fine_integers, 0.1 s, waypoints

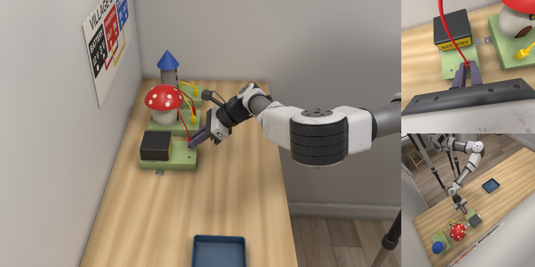R 814 -92 53, 71 7 -70, 11 -99 1, 12. Base. Camera 654 736 763, 13 -77 -63, -99 -16 0
81439,-9225,5320,-28618,-1650,-12073,1177,0,0,0

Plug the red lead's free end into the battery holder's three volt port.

81547,-9242,5497,-28594,-1556,-12082,2977,25,65,2
